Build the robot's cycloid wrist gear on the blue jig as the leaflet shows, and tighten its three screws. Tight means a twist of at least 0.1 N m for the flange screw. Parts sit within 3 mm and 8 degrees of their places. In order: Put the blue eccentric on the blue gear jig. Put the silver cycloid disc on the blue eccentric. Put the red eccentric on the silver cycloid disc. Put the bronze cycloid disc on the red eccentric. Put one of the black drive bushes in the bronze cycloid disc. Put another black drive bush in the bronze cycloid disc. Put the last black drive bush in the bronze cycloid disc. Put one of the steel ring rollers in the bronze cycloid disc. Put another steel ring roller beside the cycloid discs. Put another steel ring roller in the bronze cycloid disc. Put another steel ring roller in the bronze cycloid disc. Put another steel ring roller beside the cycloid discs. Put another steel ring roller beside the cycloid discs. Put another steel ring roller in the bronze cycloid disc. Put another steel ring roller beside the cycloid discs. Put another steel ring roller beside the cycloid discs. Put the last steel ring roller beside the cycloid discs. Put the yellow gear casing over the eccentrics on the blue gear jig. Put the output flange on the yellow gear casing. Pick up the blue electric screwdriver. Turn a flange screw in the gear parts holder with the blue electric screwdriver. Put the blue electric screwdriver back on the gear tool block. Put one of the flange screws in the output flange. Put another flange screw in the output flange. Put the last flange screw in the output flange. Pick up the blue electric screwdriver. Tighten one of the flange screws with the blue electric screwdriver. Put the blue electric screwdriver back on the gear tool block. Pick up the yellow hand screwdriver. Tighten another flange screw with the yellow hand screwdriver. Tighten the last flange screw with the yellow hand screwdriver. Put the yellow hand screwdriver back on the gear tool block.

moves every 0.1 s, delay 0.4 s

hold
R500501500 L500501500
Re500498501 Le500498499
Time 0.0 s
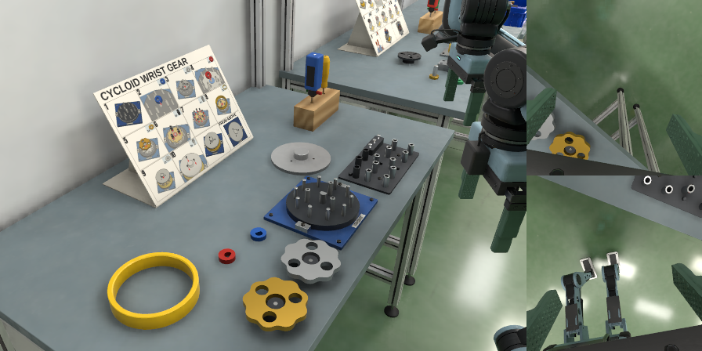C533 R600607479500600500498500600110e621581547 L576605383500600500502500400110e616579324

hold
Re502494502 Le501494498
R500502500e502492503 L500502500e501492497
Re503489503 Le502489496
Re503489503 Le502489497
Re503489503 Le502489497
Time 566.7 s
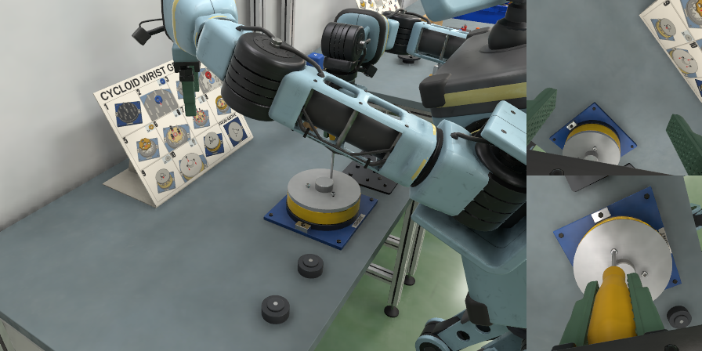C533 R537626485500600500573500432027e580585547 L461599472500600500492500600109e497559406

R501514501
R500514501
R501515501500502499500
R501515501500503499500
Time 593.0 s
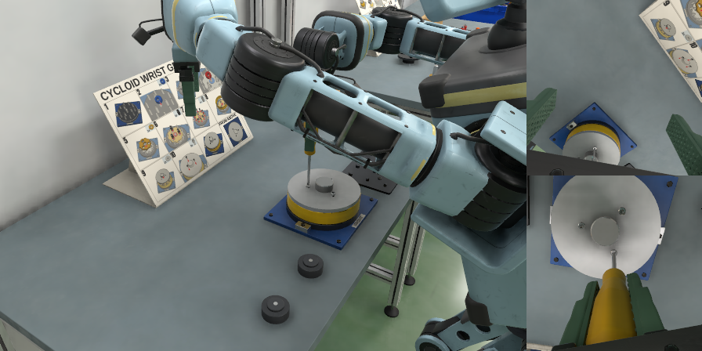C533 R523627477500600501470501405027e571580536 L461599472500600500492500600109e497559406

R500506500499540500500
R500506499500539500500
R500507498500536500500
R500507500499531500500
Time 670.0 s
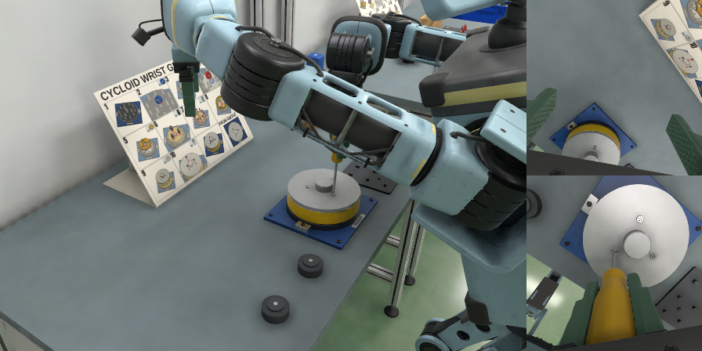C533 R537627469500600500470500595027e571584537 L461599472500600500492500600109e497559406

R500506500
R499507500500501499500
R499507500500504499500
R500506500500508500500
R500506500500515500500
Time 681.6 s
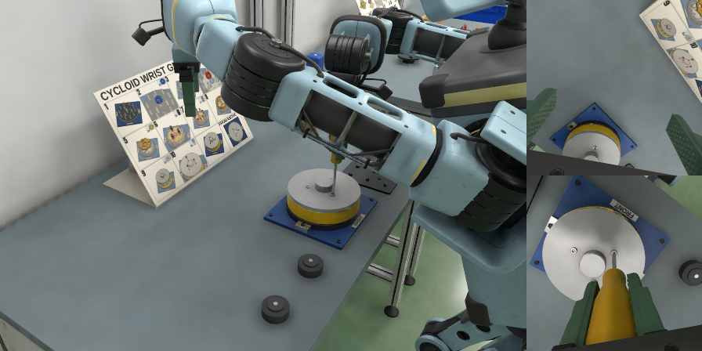C533 R536627469500600501510501400027e572580537 L461599472500600500492500600109e497559406

R500506501499540500500
R499506501499540499500
R500506500500540500500
R500506500500539500500
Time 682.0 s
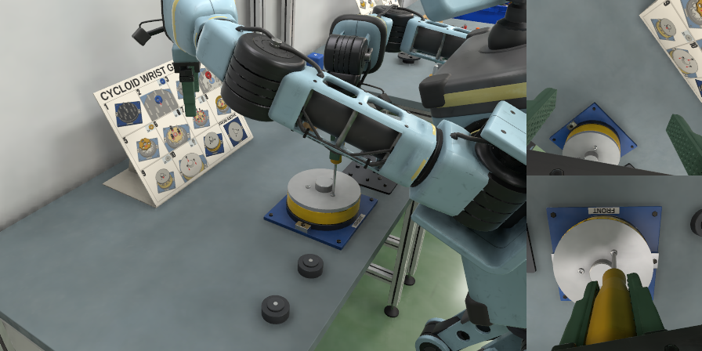C533 R536627469499600501452501412027e572579537 L461599472500600500492500600109e497559406

R500505500500534500500
R500506501499526500500
R500506500500515500500
R500506500500506500500
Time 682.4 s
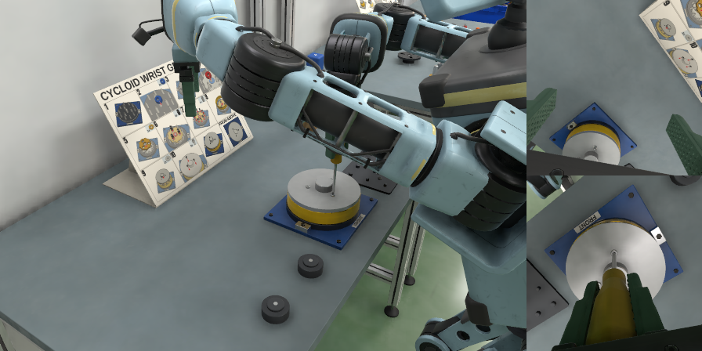C533 R536627469500600501412500453027e572578537 L461599472500600500492500600109e497559406

hold
hold
R500502500
R500500500
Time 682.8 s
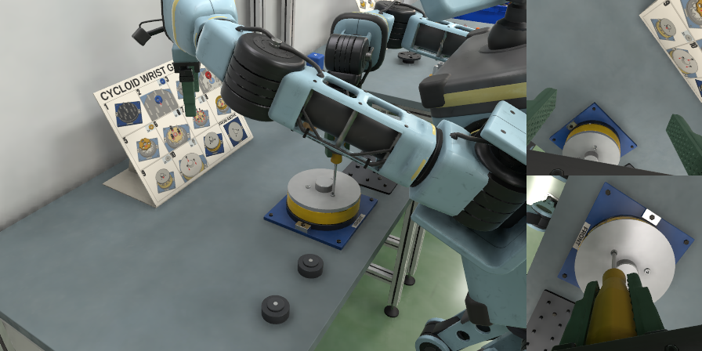C533 R536627469500600501401500483027e572577537 L461599472500600500492500600109e497559406

R500498500500495500500
R499496500500490500500
R499497500500484500500
R499499500500477499500
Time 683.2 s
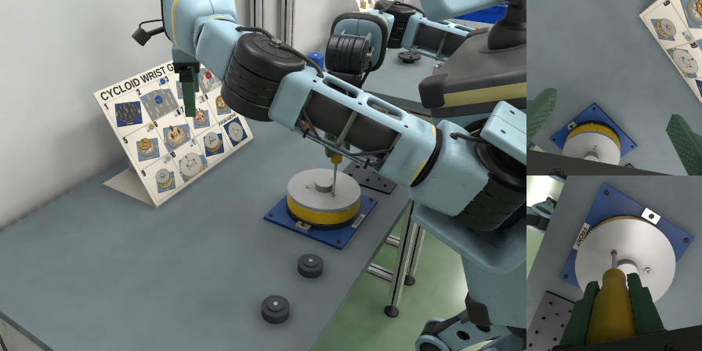C533 R536627469500600501401500483027e572577537 L461599472500600500492500600109e497560406

R499500500500466499500
R500500500500457500500
R500500499500453500500
R500500500500453500500
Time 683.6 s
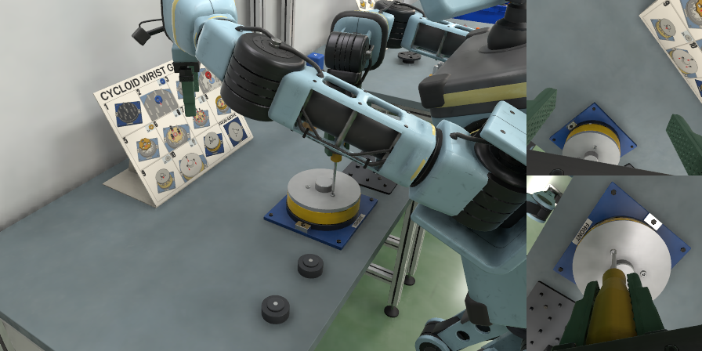C533 R536626469500600501408500460027e572577537 L461599472500600500492500600109e497559406

R501500500500453500500
R501500500500452500500
R500500499500452500500
R500500499500452500500
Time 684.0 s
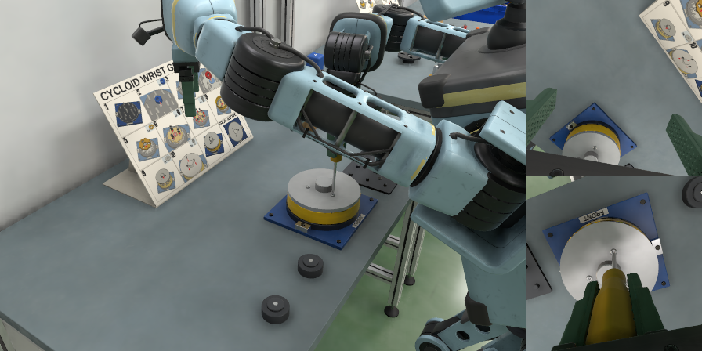C533 R536626469500600501453501412027e572580536 L461599472500600500492500600109e497559406

R500500500500452500500
R501500500500452500500
R500500499500452499500
R499500499500452499500
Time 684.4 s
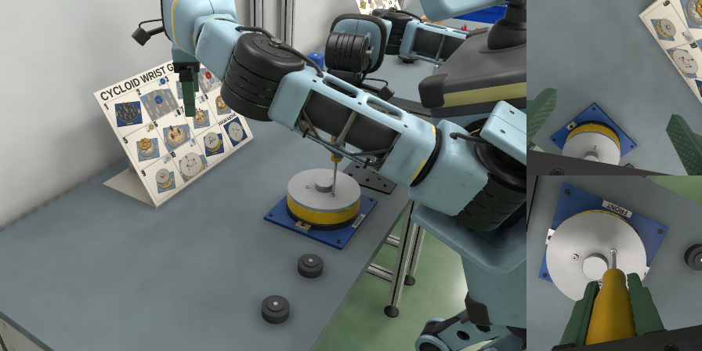C533 R536626469499600500523501403027e571582536 L461599472500600500492500600109e497559406

R500499500500452500500
R501499500500452500500
R501500500500452500500
R501501500500452500500e501497501
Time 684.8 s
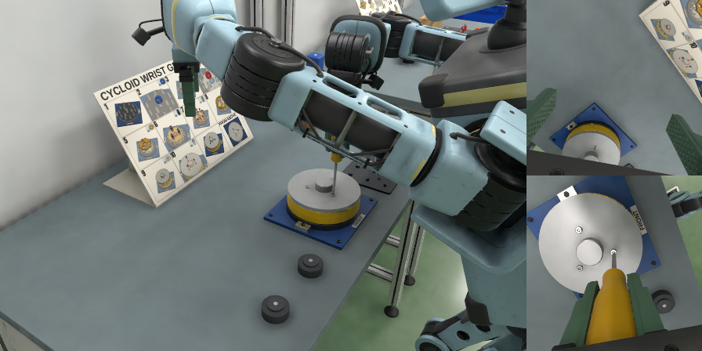C533 R536626468500600500581500442027e571584536 L461599472500600500492500600109e497559406

R501500501500452500500e502487502
R500500501500452500500
R501500500500452500500
R500499500500452500500
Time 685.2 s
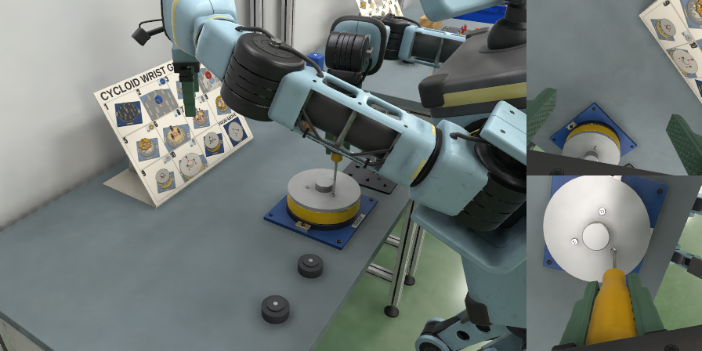C533 R537626468500600500600500510027e571584536 L461599472500600500492500600109e497559406

R500500501500452500500e500501499
R500500501500453500500
R500500501500453500500
R500500499501454499500
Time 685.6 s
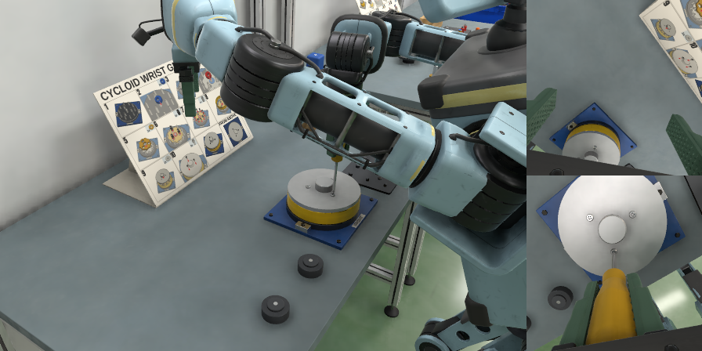C533 R537626469499600500568500573027e571583537 L461599472500600500492500600109e497560406

R500500499501462500500
R500500500500471500500
R500502501500480500500
R500503501500487500500
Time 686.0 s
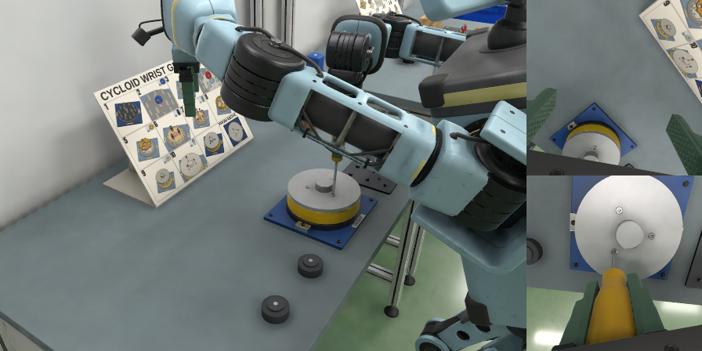C533 R537626469500600500505500600027e571584536 L461599472500600500492500600109e497560406

R500503500500493500500
hold
hold
hold
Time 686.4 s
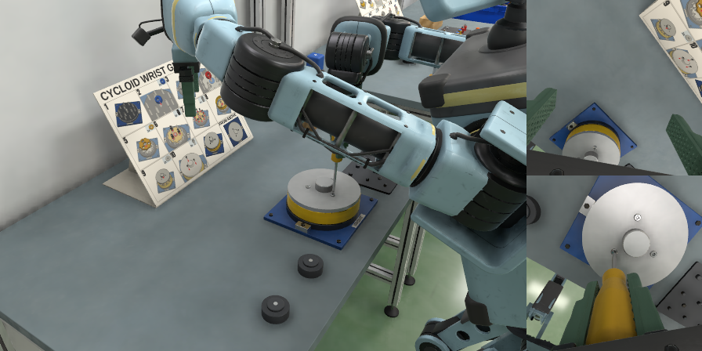C533 R537627469500600500472500596027e571585537 L461599472500600500492500600109e497559406

R500501500
R500503500
R500505500
R500507500
R500507500500502500500
R500506500500506500500
R499506500500511499500
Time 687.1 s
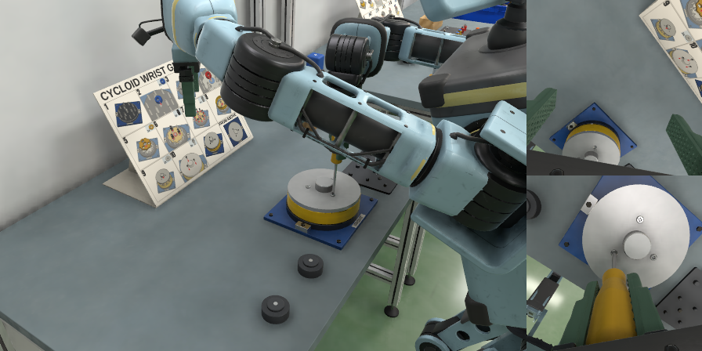C533 R537627469500600500470500595027e571586537 L461599472500600500492500600109e497559406

R499506500500515499500
R500506500500520500500
R500505500500524500500
R500505501499527500500
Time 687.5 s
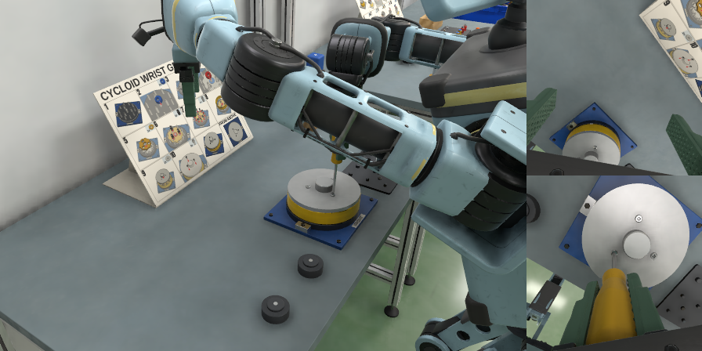C533 R537627469500600500478500598027e571586536 L461599472500600500492500600109e497560406

R500505501499528500500
R500506500500527500500
R500506500500524500500
R500506500500518500500
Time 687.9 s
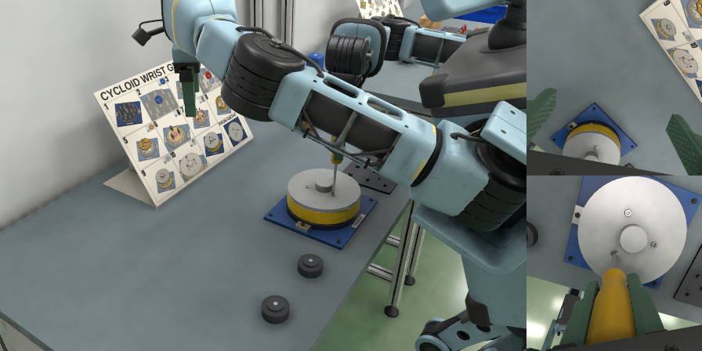C533 R537627469500600500512500599027e571585536 L461599472500600500492500600109e497560406

hold
hold
hold
R500507500
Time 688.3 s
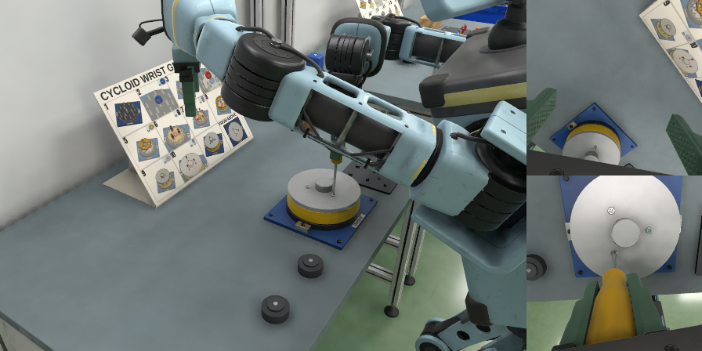C533 R537627469499600500544500590027e571585537 L461599472500600500492500600109e497559406

R500510500
R500512500
R500513500
R499514500500503499500
R499514500500509499500
R501515501499516500500
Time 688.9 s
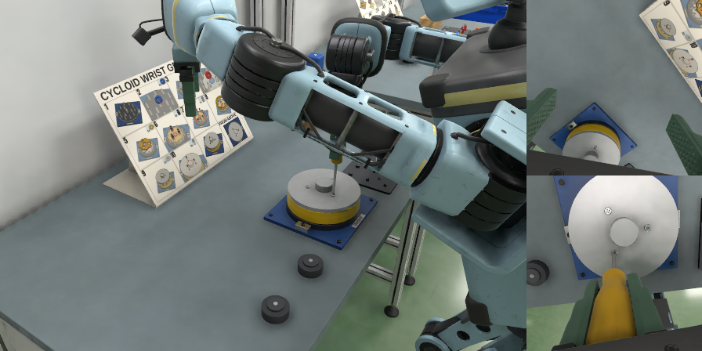C533 R537627469499600500546500589027e571585536 L461599472500600500492500600109e497559406

R500514501499522500500
R499514501499526499500
R499514500500527499500
R499514500500527499500
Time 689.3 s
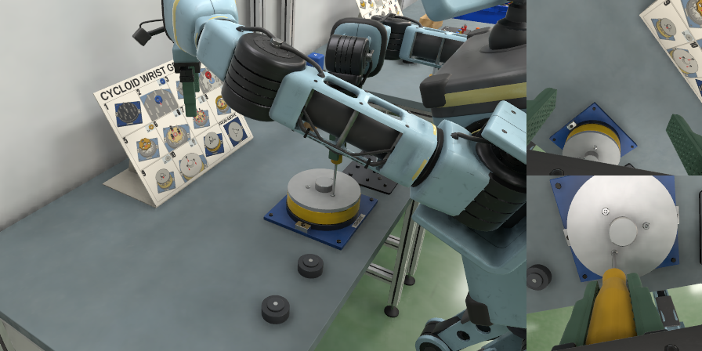C533 R537628469499600501557500582027e571585536 L461599472500600500492500600109e497560406

R500515500500528500500
R500514501499528500500
R500514501499527500500
R499514501499527499500
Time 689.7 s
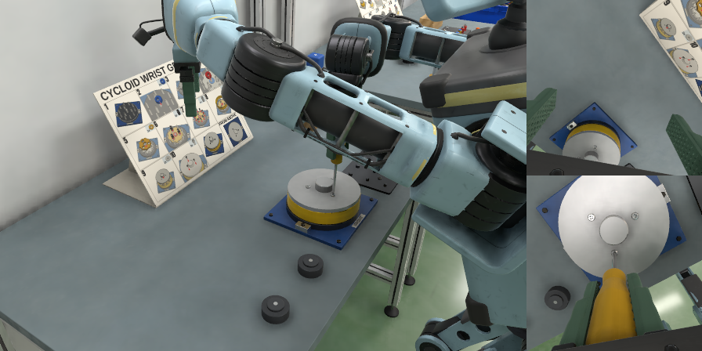C533 R537628468500600501584500555027e571584536 L461599472500600500492500600109e497560406

R499515499500528499500
R499515500500528499500
R500515501499527500500
R500514500499527500500
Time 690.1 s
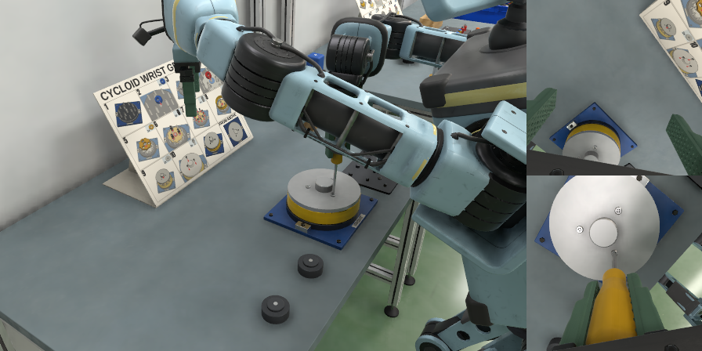C533 R537628469499600500598501517027e571584536 L461599472500600500492500600109e497560406

R500514500499528500500
R499515501499528499500
R499515501499527499500
R500515501499527500500
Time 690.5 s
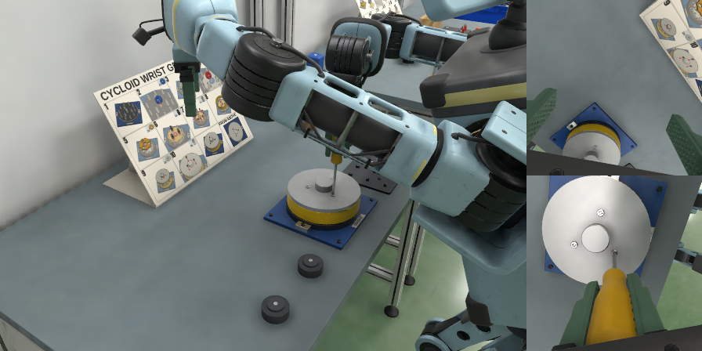C533 R536628468499600501597501477027e571584536 L461599472500600500492500600109e497560406

R500515500500527500500
R499514500500528499500
R499514501499528499500
R500515501499527500500
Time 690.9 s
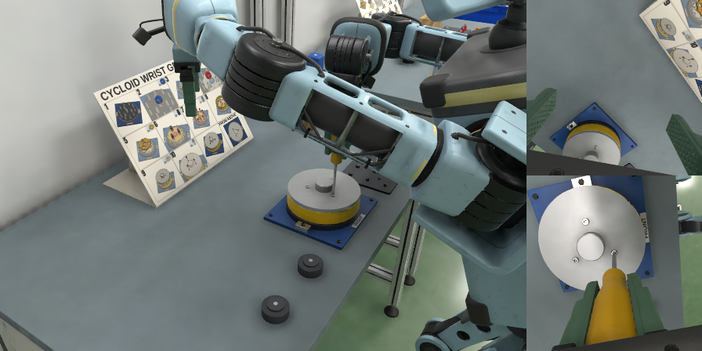C533 R536628469499600501581501441027e571583537 L461599472500600500492500600109e497559406

R500515501499527500500
R499515500500528499500
R499514500500528499500
R500514501499527500500
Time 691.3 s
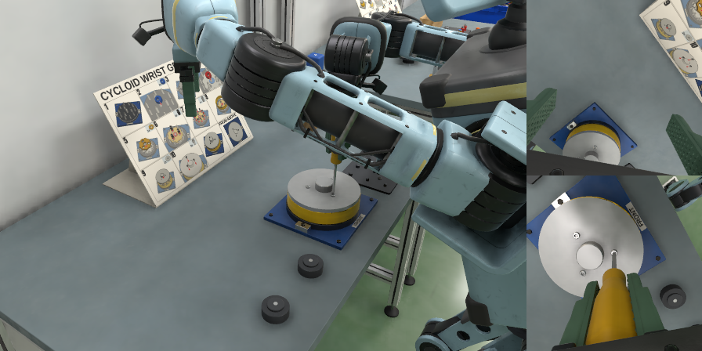C533 R536628469499600501551501414027e571583537 L461599472500600500492500600109e497559406

R500515501499527500500
R500515501499528500500
R499515500500528499500
R499514500500527499500
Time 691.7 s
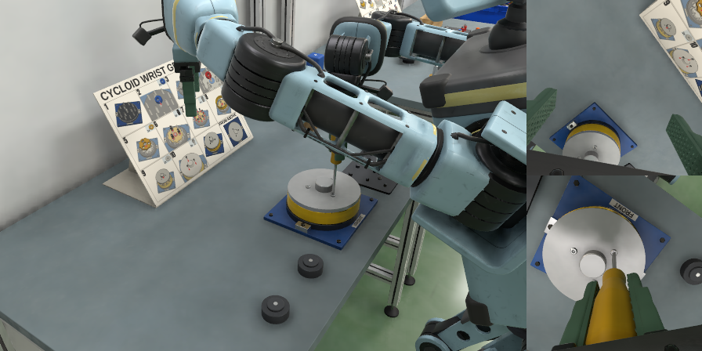C533 R536628469499600501513501401027e571583536 L461599472500600500492500600109e497559406

R500515501499527500500
R500515501499528500500
R500515501499528500500
R499515500500527499500
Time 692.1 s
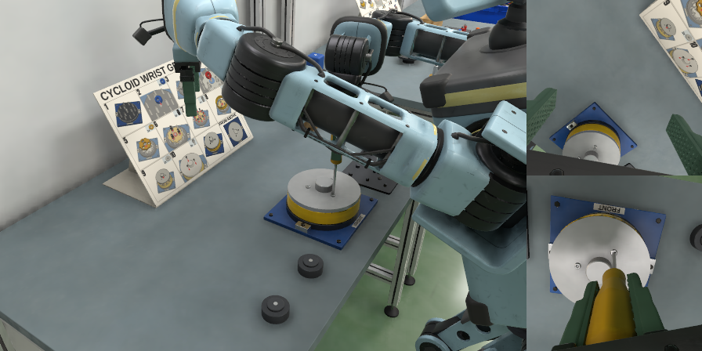C533 R536628469500600501472501404027e571582536 L461599472500600500492500600109e497559406

R499515501499527499500
R500515501499528500500
R500515501499528500500
R500515500500527500500
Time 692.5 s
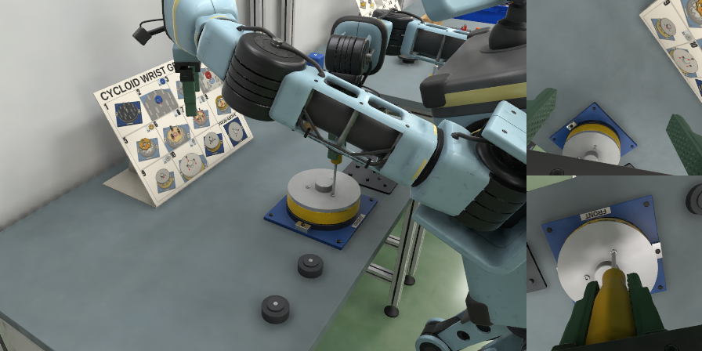C533 R536628469499600501437500423027e571582537 L461599472500600500492500600109e497559406

R499515500500527499500
R499515501499525499500
R500515501499519500500
R500515501499512500500
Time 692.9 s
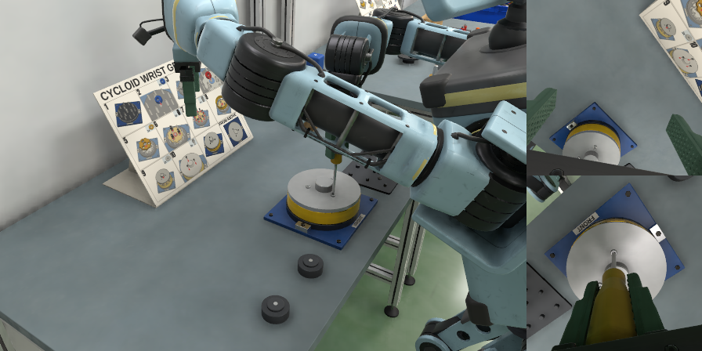C533 R536628469499600501411500454027e572581537 L461599472500600500492500600109e497559406

hold
R499515500500502499500
hold
hold
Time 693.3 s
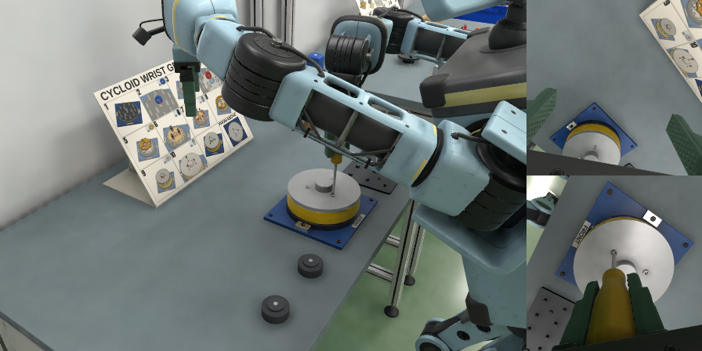C533 R536628469499600501402499480027e572581537 L461599472500600500492500600109e497559406

R500508500
R500502501499499500500
R500498501499495500500
R500496500500490500500
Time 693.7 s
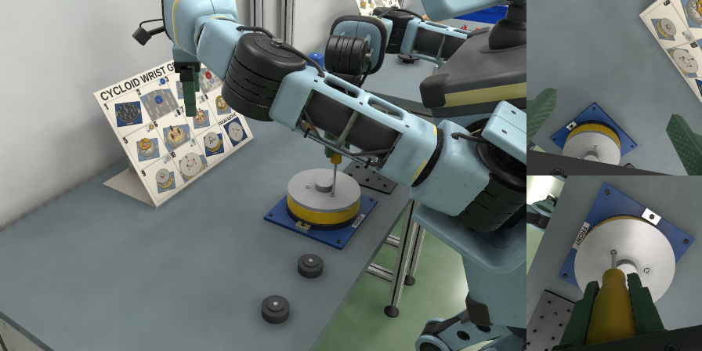C533 R536628469500600501402500482027e572581537 L461599472500600500492500600109e497559406

R500497500500484500500
R500499499500478500500
R499500500500467500500
R499500500500457500500
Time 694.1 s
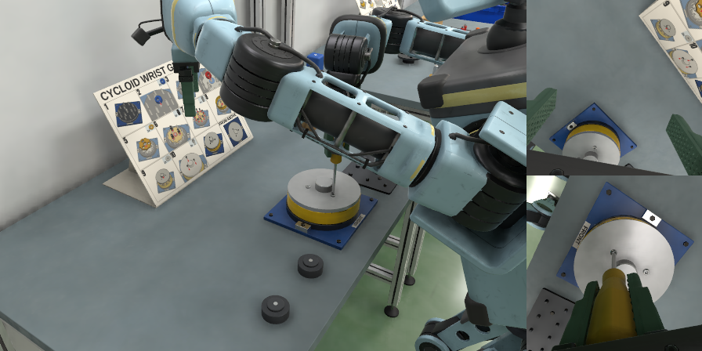C533 R536627469500600500403500474027e572580537 L461599472500600500492500600109e497559406

R500501500500453500500
R500501500500453500500
R500501500500453500500
R500501499500452500500
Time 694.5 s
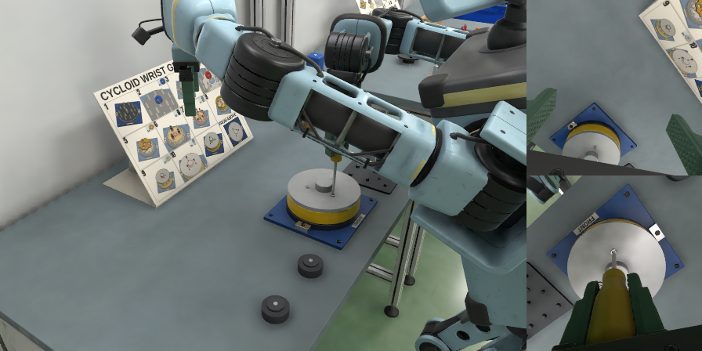C533 R536626469500600500426500433027e572581537 L461599472500600500492500600109e497559406

R501501499500452500500
R501500499501452500500
R500500499501452500500
R499501500500452499500
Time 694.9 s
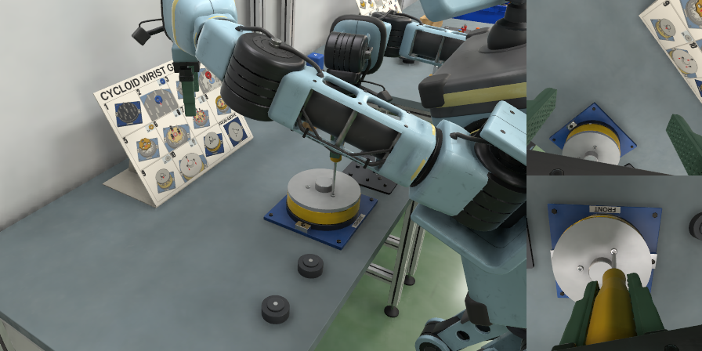C533 R536627469499600500488500401027e571583537 L461599472500600500492500600109e497559406

R500501500500453499500
R501500500500453500500e502490502
R501500500500452500500e502487502
R500500500500452500500
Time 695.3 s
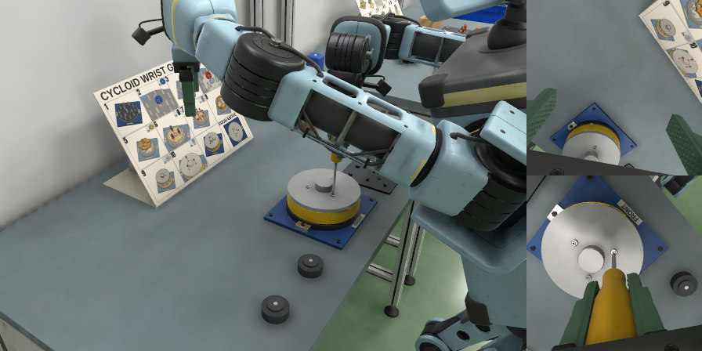C533 R536627469500600501557501418027e571585536 L461599472500600500492500600109e497559406

R500501499500452499500
R501500500500452500500
R501500500500452500500
R501500501500453500500
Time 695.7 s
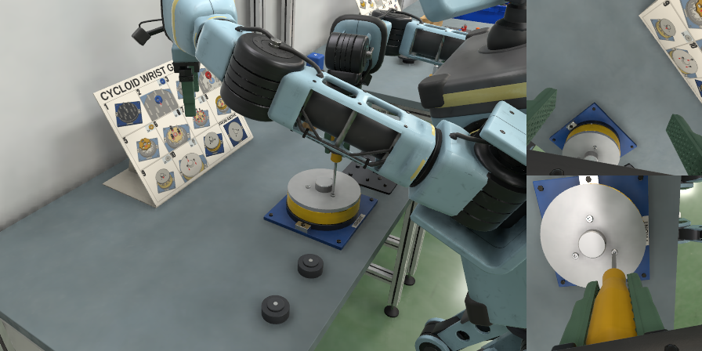C533 R536627469499600501597501475027e571582536 L461599472500600500492500600109e497560406

R500500500500453499500
R499500501500452499500
R500500501500452500500
R501500501500452500500e502492502
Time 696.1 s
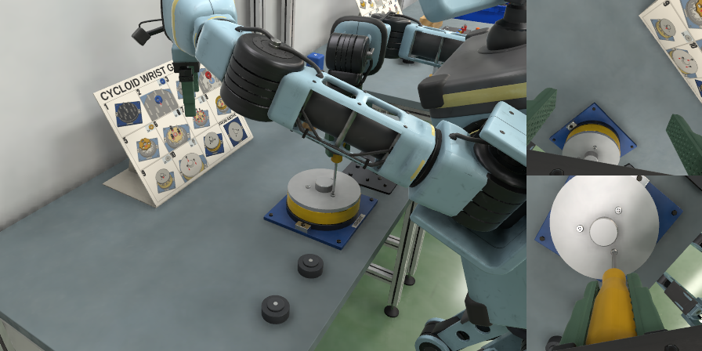C533 R537627469499600500590501545027e571584536 L461599472500600500492500600109e497560406

R501500501500452500500e502485501
R500500500500454500500
R500500500500463500500
R500500500500472500500
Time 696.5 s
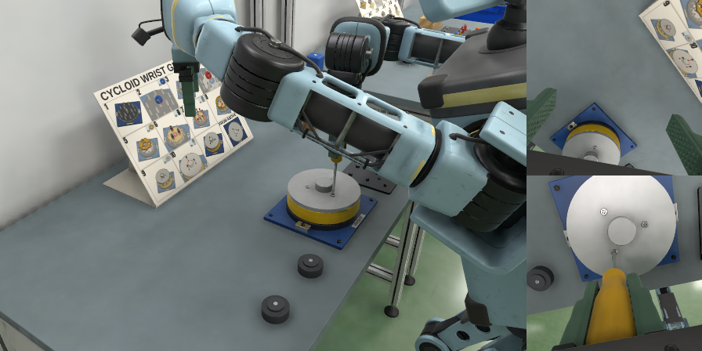C533 R537627469500600500538500592027e571584537 L461599472500600500492500600109e497560406

R500502500500480500500
R501504500500487500500
R501503500500493500500
hold
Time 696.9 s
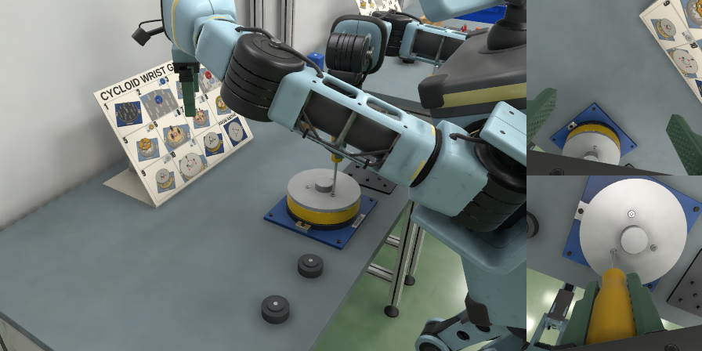C533 R537627469500600500482500598027e572583537 L461599472500600500492500600109e497560406

hold
hold
R500503500
R500504500
